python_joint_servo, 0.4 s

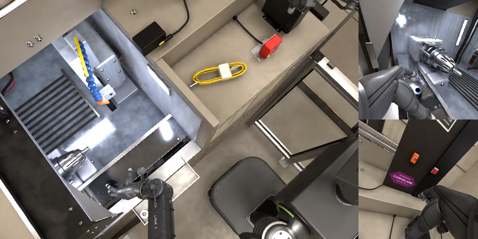R joints 163 19 -129 69 -63 81 -120, 519 -152 744, 21 8 -97, 90 -40 16, 81, tips 13 -10 103, 18 89 104, 3 89 105, -11 90 102, -24 88 86. L joints 95 82 -121 115 18 -70 164, 511 471 238, 71 -2 -71, -4 -100 0, 81, tips 13 10 103, 20 -89 104, 5 -89 106, -8 -34 57, -18 -32 52. Torso joints 845. Camera 329 327 1317, 19 -15 -97, -65 -76 -1
right.servo_j([2.850, 0.330, -2.257, 1.206, -1.098, 1.408, -2.095])
right.gripper.move(0.081)
right.move_thumb(0.013, -0.010, 0.103)
right.move_index(0.018, 0.089, 0.104)
right.move_middle(0.003, 0.089, 0.105)
right.move_ring(-0.011, 0.090, 0.102)
right.move_little(-0.024, 0.088, 0.086)
left.servo_j([1.659, 1.423, -2.110, 2.015, 0.322, -1.218, 2.868])
left.gripper.move(0.081)
left.move_thumb(0.013, 0.010, 0.103)
left.move_index(0.020, -0.089, 0.104)
left.move_middle(0.005, -0.089, 0.106)
left.move_ring(-0.008, -0.034, 0.057)
left.move_little(-0.018, -0.032, 0.052)
torso.move(0.845)

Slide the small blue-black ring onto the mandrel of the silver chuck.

right.servo_j([2.850, 0.329, -2.257, 1.205, -1.098, 1.408, -2.095])
left.servo_j([1.633, 1.421, -2.118, 1.939, 0.305, -1.140, 2.874])
left.gripper.move(0.060)
left.move_thumb(0.013, -0.003, 0.104)
left.move_index(0.020, -0.074, 0.105)
left.move_middle(0.005, -0.077, 0.105)
left.move_ring(-0.008, -0.033, 0.057)
left.move_little(-0.017, -0.033, 0.050)
